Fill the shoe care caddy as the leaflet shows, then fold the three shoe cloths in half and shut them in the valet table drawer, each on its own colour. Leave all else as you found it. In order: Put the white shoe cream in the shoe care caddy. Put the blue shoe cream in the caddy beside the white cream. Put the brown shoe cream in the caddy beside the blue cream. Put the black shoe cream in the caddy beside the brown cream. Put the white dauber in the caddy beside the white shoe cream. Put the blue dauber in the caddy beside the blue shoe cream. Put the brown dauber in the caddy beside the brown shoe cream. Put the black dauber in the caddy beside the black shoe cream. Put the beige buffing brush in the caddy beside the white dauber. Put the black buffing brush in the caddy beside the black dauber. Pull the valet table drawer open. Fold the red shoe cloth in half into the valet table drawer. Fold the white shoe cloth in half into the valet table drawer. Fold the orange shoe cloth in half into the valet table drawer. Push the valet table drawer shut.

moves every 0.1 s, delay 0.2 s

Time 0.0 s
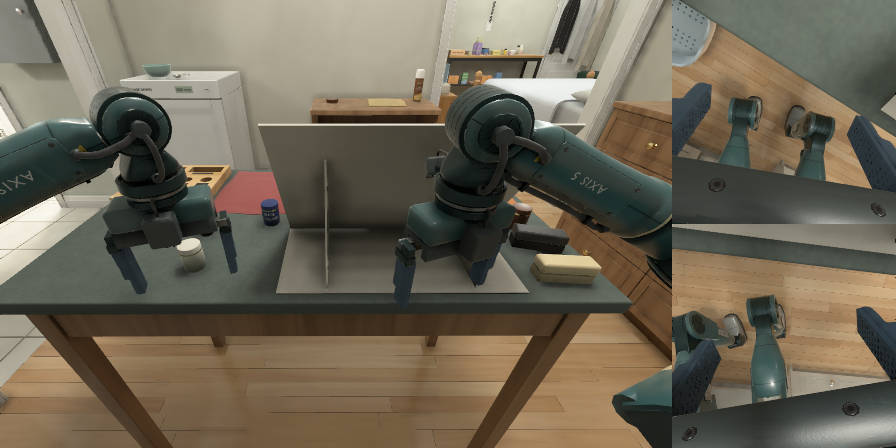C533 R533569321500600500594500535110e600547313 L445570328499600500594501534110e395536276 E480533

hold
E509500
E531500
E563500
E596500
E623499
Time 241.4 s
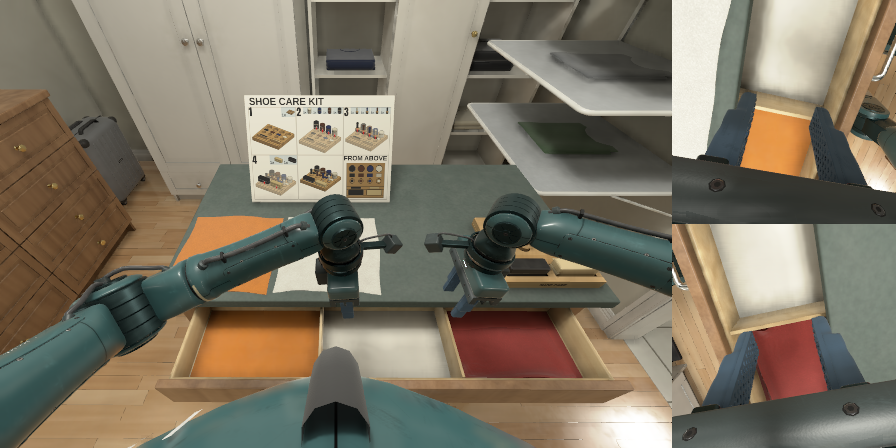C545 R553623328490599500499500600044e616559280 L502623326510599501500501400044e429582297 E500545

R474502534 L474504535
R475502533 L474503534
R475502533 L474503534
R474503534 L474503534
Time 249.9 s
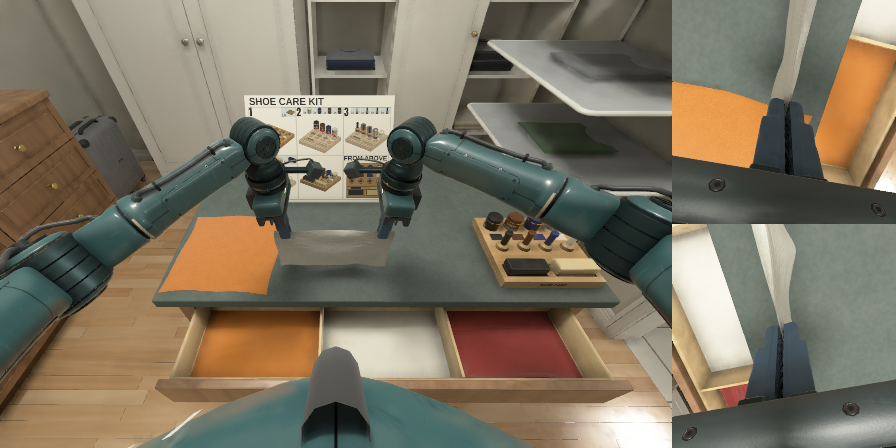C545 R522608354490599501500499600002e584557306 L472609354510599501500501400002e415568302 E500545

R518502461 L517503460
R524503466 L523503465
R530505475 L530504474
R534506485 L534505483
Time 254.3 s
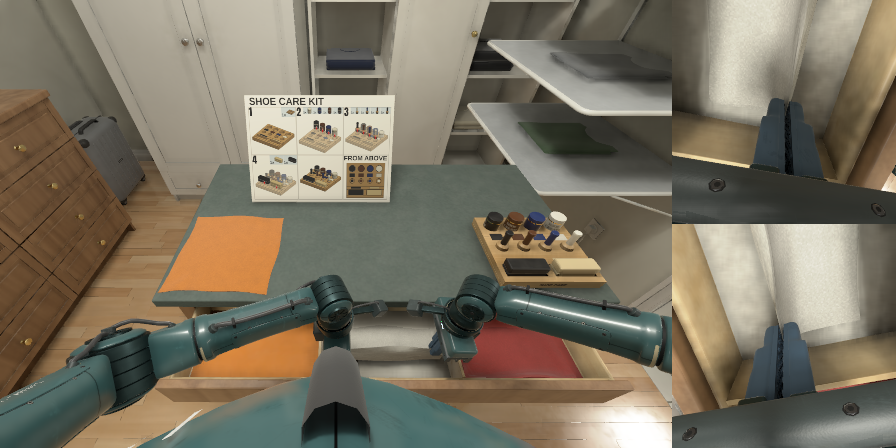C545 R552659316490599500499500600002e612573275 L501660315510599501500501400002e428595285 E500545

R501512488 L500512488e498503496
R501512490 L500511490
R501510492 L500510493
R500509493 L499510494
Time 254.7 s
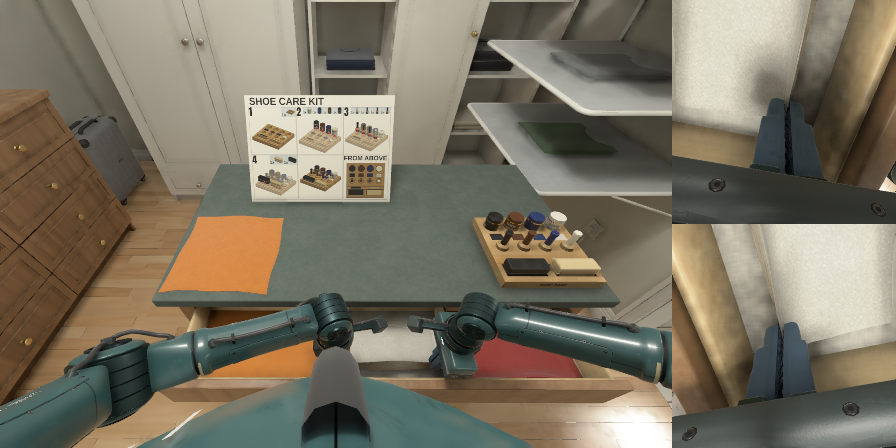C545 R552665311490599500499500600002e612575273 L501665310510599501500501400002e427597282 E500545

R501508494 L499509495
R501505497 L500506497
hold
hold
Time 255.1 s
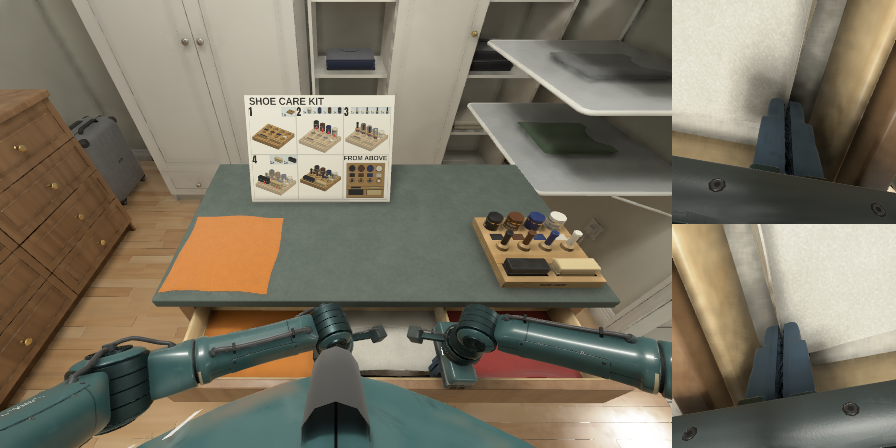C545 R552668308489599500499500600002e612576271 L501668308511599501500501400002e427598281 E500545

L499502500
R500500500500500500514 L498502500500500500514
R500500501500500500506 L499502501500500500505
R499500502500500500507 L500500502
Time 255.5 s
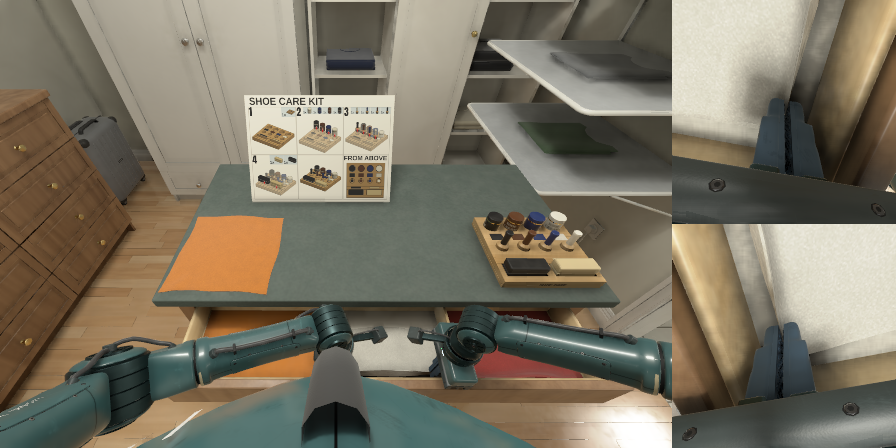C545 R552668308490599500499500600002e612577271 L502669308511599501500501400004e427598280 E500545

hold
R499500502 L500499502500500500506
hold
hold
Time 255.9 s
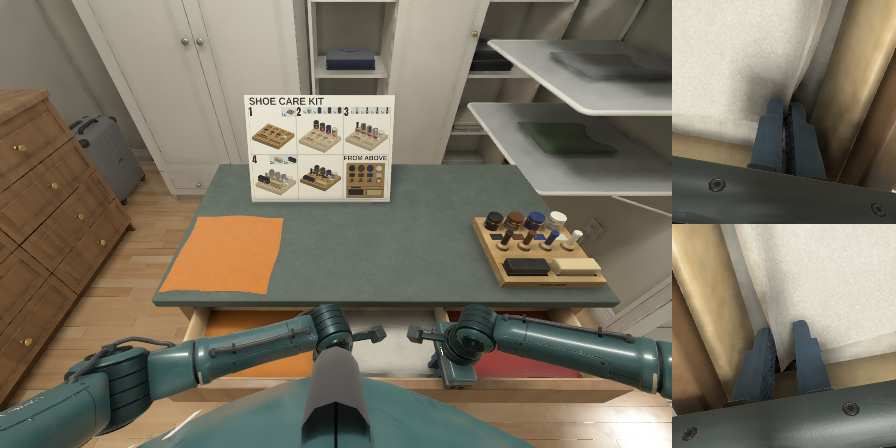C545 R552669309490599500499500600016e612577271 L501669308511599501500501400005e427598280 E500545

hold
R500499500
R500494500 L500495500
R501489500 L500489500
R501486500e505491502 L500486500
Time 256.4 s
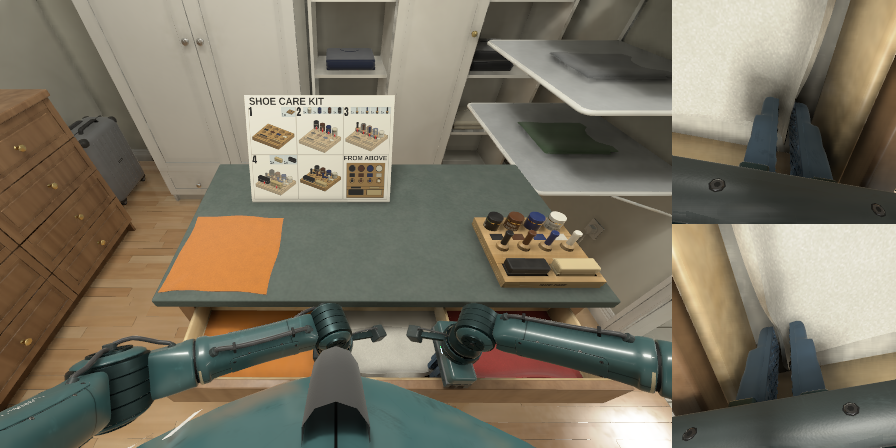C545 R552668309490599500499500600011e611577271 L501669308511599501500501400011e427598281 E500545

R501485500 L501486500
R501485500 L501486500
R500485500 L500485500
R499482501 L500482500
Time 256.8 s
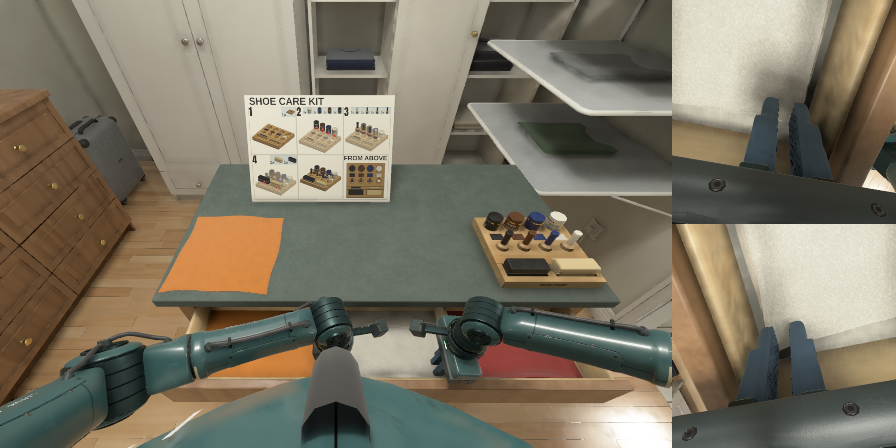C545 R552662309490599500499500600011e614573272 L502663308511599501500501400011e426597282 E500545

R499479502 L501478501
R500473503 L501472503
R500468503 L500467504
R500464504 L499464505
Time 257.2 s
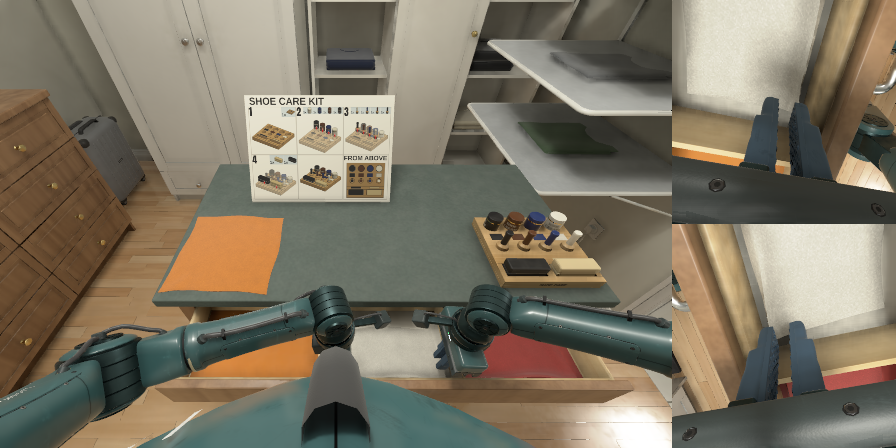C545 R552653309489599500499500600011e616570271 L502654309511599501500501400011e425595283 E500545

R500464505499500500515 L499464506500500501515
R500465509 L499465510
R499466513500500500521 L499467512500500500526
R499467514 L500469513
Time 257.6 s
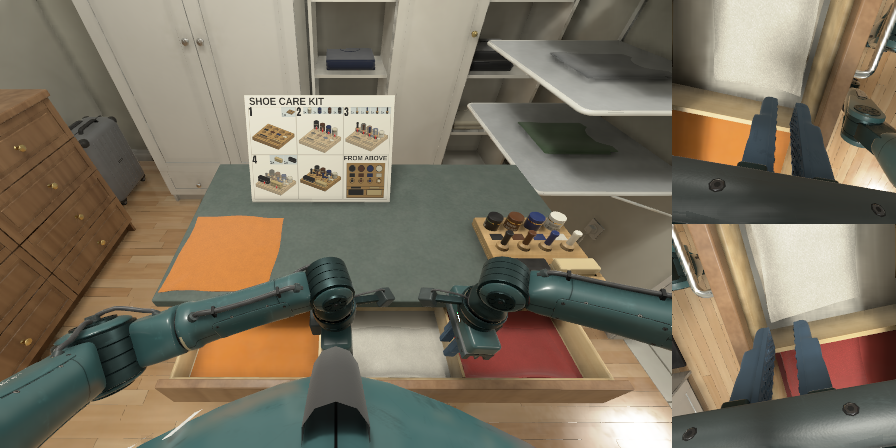C545 R552638312489599500500500600021e619564272 L501638311510599501500501400017e424591288 E500545

R499470513500500500509 L501471512500500500513
R500476510 L501477509
R500484506 L500485505
R500492503 L500492502
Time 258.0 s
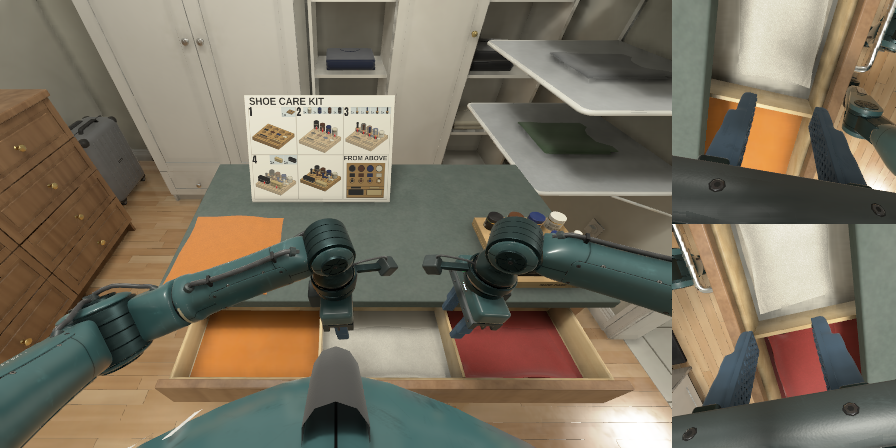C545 R552624317489599500500500600043e619560274 L501625317511599501501501400044e425586293 E500545

R500498501
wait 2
B500501500
B500504500
B500509500
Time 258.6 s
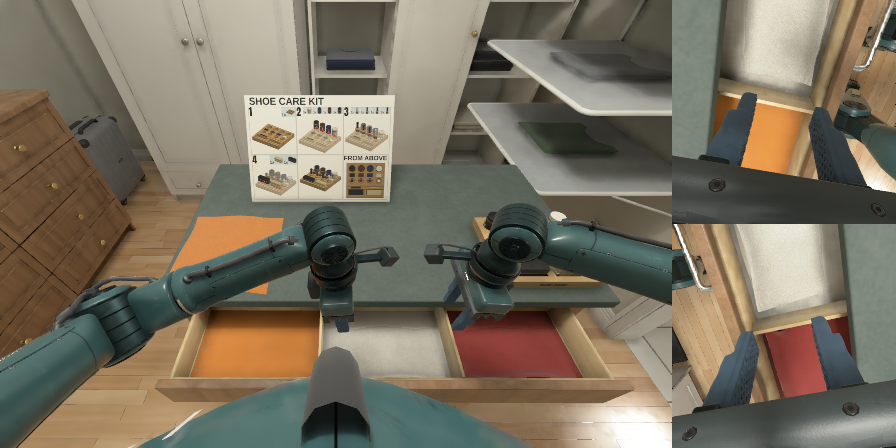C545 R552621318490599500500500600043e619558275 L501622317510599501501501400044e426585295 E500545

B500515500
B500519499
B500523499
B500527500
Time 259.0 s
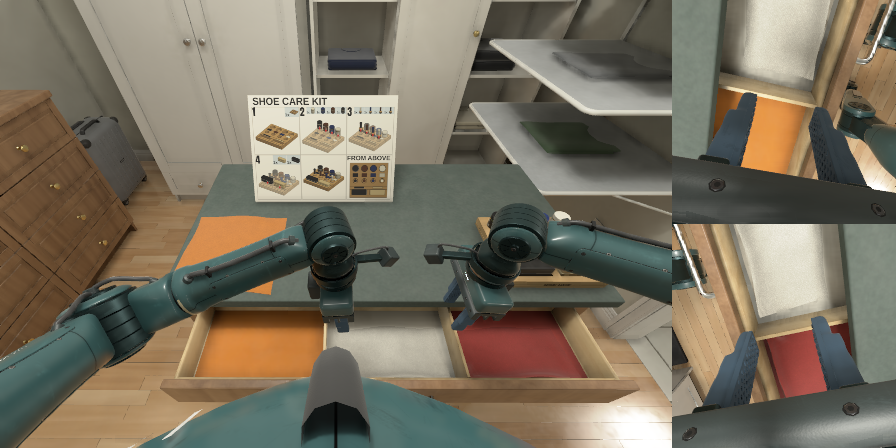C545 R551621318489599500500500600043e619558275 L501622317510599501501501400044e426585295 E500545

B500530500
B500532499
B500534499
B500536499
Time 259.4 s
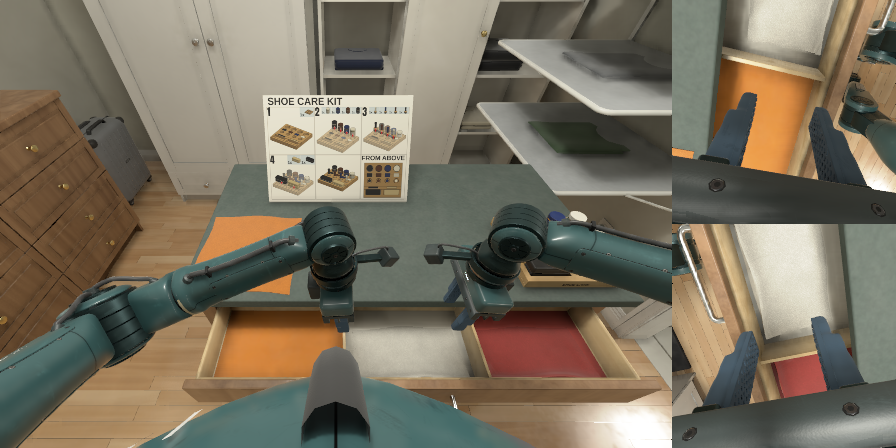C545 R552621318489599500500500600043e619558275 L501622317510599501501501400044e426585295 E500545

B500537500
B499536500
B499536499
B500534499
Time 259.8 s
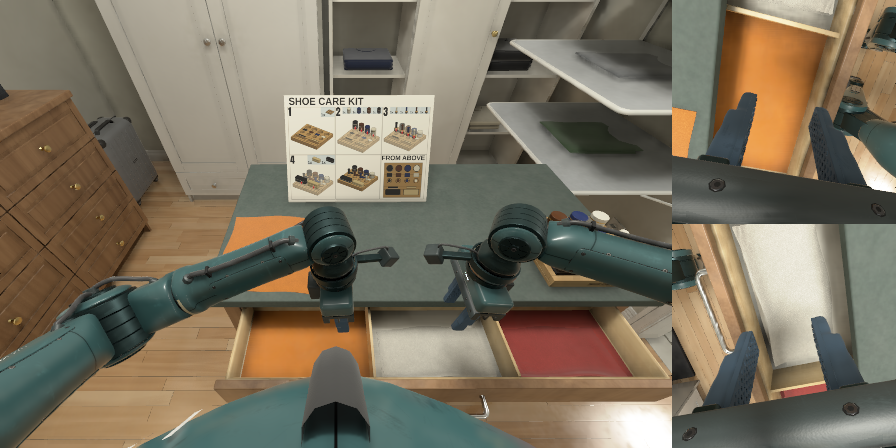C545 R552621318490599500500500600043e619558275 L501622317511599501501501400044e426585295 E500545

B500532499
B500529500
R500500500 B500526500
B500522500
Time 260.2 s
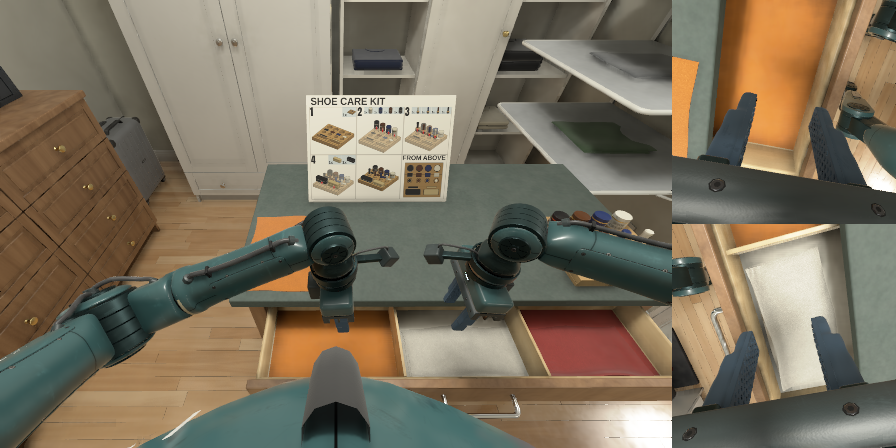C545 R552621318490599500500500600043e619558275 L501622317511599501501501400044e426585295 E500545

B500518499
B500514499
B500509500
B500504500
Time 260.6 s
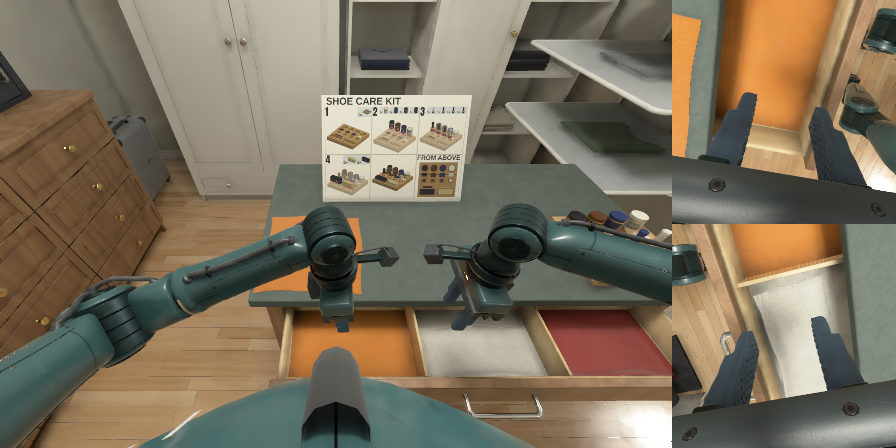C545 R552621318490599500500500600043e619559275 L501622317511599501501501400044e426585295 E500545

hold
hold
hold
hold
